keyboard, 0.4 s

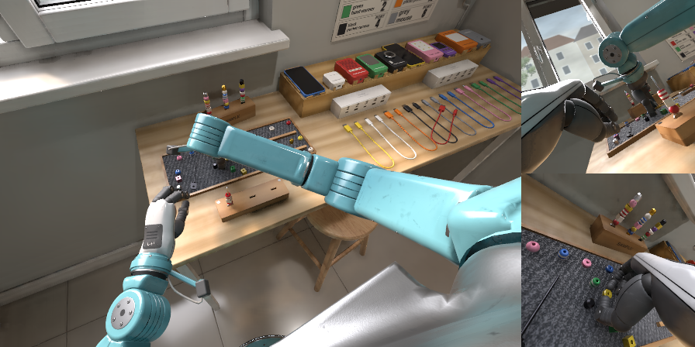R -94 522 436, 0 100 0, 15 0 99, 4, tips 17 32 106, 18 60 108, 6 43 75. L -164 463 273, 11 59 80, 17 78 -60, 2, tips 15 -38 124, 21 -55 125, 4 -56 125. Base. Camera 523, 0 80 60, 100 0 0

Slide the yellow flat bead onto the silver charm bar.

R> r3 x4 thumb 1 4 -1 index 1 -3 -1 middle 0 0 -5
